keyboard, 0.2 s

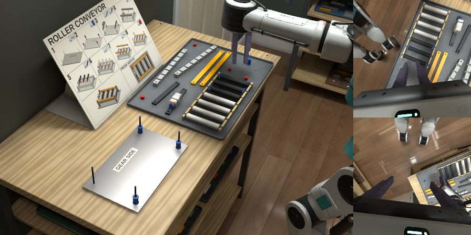R 446 629 1385, 0 100 0, -86 0 -51, 128. L 249 826 1293, 1 94 -33, -100 0 -4, 28. Base. Camera 1732, 3 64 76, 100 -4 0

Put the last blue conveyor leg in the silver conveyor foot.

L> d27 f6 w49 k1 e2
